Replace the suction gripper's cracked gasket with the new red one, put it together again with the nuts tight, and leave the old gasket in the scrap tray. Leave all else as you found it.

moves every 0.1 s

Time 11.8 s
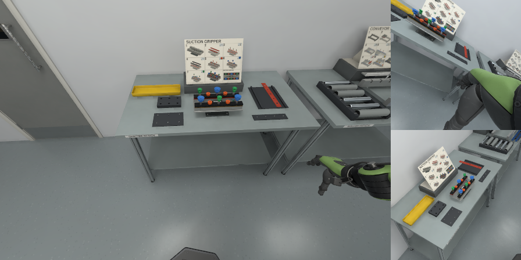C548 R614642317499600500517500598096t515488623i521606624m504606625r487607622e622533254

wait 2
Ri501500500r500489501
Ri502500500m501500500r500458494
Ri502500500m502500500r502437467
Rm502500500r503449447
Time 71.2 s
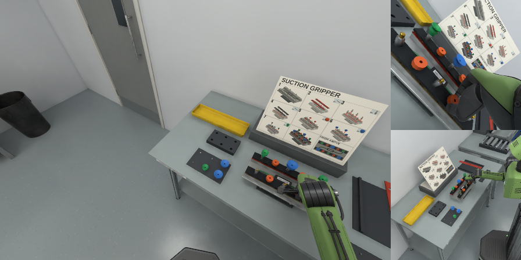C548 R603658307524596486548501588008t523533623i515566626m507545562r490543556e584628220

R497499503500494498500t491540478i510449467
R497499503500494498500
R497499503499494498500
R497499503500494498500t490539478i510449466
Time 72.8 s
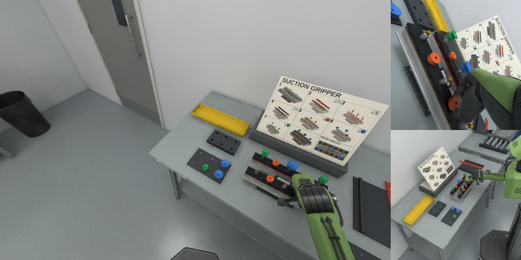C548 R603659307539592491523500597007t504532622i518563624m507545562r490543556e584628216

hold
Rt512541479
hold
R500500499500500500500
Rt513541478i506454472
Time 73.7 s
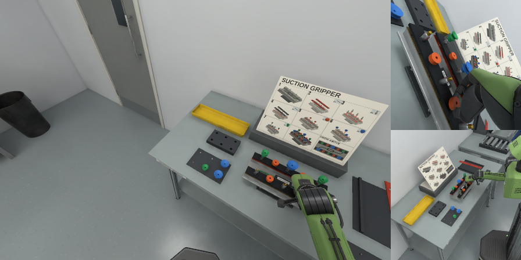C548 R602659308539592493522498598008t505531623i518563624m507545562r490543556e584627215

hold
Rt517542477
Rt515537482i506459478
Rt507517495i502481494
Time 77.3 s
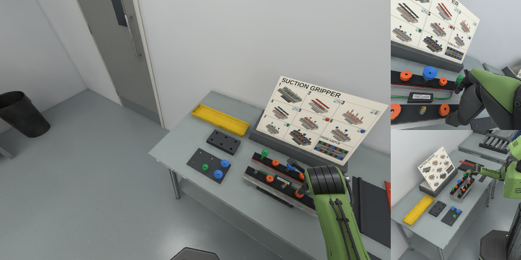C548 R603645307500600500589500545041t514510626i517587627m505546595r490540566e588626228

Rt501478497i506519497m501554531
Ri504510497m502543510
Ri502504499m501523501
hold
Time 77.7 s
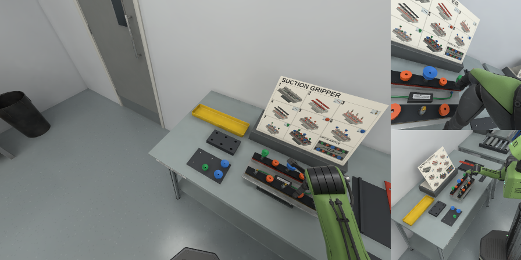C548 R603645307500600500589500545096t515489623i523604625m506604625r490540566e588626228

Rm500503500
R500501500t500511501i500492501m500491500
R500502500500499500500t500516501i500486501m500488500
R500504500t500514501i500487501m500489500
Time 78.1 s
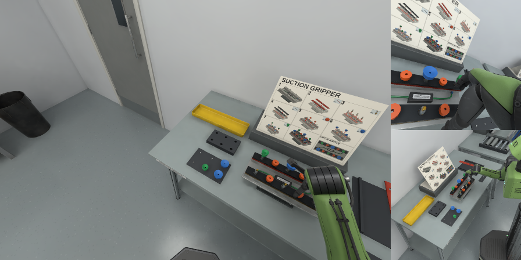C548 R603645307500600500589500545085t515498624i523597626m506598626r490540566e588626228

R500506500500498500500t500512500i500489500m500489500
R499507500500498500500t500513500i500489500m500488500
R499507500500498500500t500513500i500490500m500488500
R500508500500498500500t500511500i500490500m500488500
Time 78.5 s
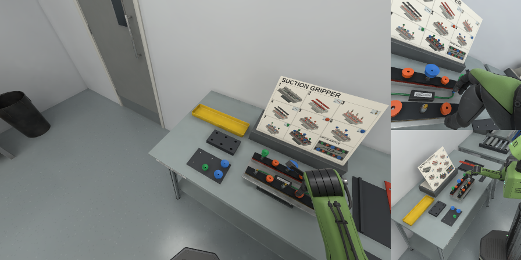C548 R603648307500600500588500547055t515514625i523583626m506584626r490540566e587626226

R500509500500498500500t500509500i500489500m500488500
R500509500500498500500t500501500i500496500m500495500
R499509500500497500500t500510498i500494499m500494498r500500499
R499509500500497500500t499500500m500497500r500499500
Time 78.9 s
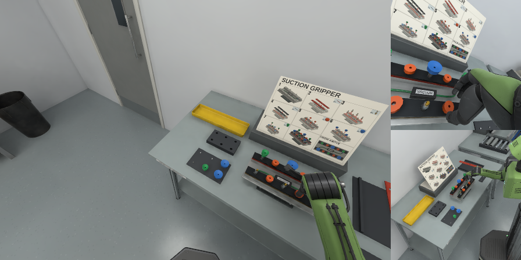C548 R603651307500600500586500550038t515521624i523574626m506574625r490540566e587627224

R500509500t500503500i500495500m500495500r500500501
R500508500500498500500t501512498i500493499m500494499r500500499
R500507501500498500500t500501500i500499500m500498500r500501500
R499507500500498500500t501511498i500495499m500494499r500500499
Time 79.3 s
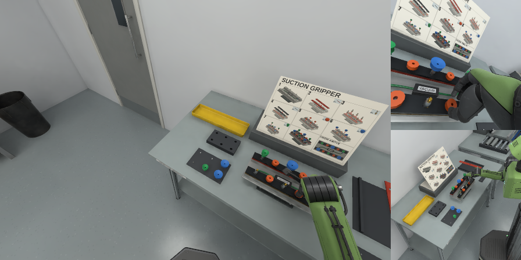C548 R603655308500600500585500553022t516530623i523567625m506568624r490540565e586627223

R500506500500498500500t499494501i500502501m500502501r500500501
R500506500
R500505500500499500500t499493502
R500505500501499500500t500496501
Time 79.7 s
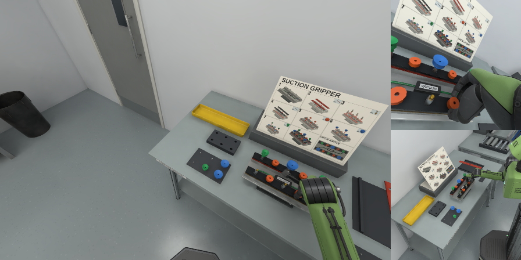C548 R603657308500600499584500555029t515525624i523568626m506569625r490540566e585627222

R500504500t500499500
R500502500500499500500
hold
hold
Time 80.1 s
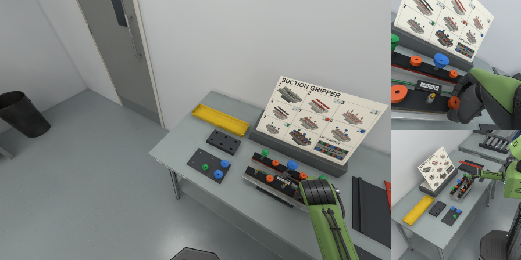C548 R603658308500600500583500556030t515524624i523569626m506569625r490540566e585627221

hold
R492500511500494500500
R488500520500489500500
R499500517500496500500
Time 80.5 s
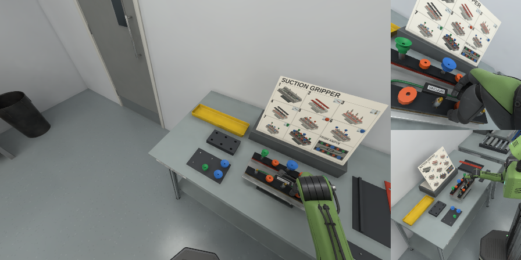C548 R600658313500600500578500563030t515524624i523569626m506569625r490540566e582629224

R516500505500507500500
R523500489500515500500
R520500478501516500500
R509501471500511500500t494504500
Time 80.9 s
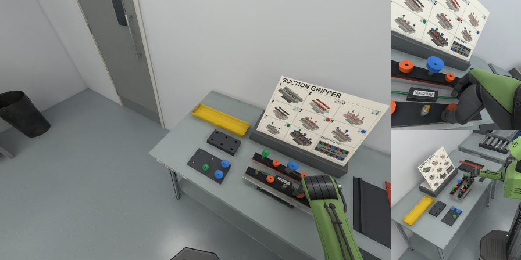C548 R608658308500600501588500547039t524515625i523569626m506569625r490540566e587627223

R498501472t490509499
R487501481499495500500t491512498
R478501495500487500500t498503499
R475500511500483500500t500499500
